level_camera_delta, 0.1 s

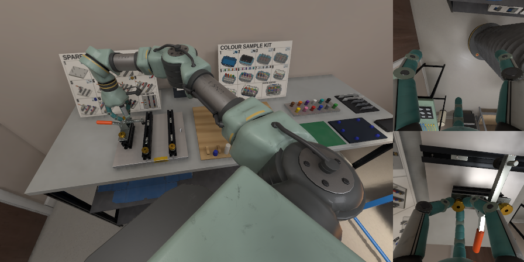R -308 449 469, 0 100 0, -27 0 -96, 18, tips 0 -17 146, 14 9 146, -12 11 145. L -434 227 -97, 0 100 0, 73 0 68, 142, tips 0 82 147, 71 -41 147, -71 -41 147. Base. Head -43 49. Camera 550, 0 75 66, 100 0 0

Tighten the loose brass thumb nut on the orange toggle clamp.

R501498501500501500489t501521489i475489484m518475482 L500500500500500500500 B500500500
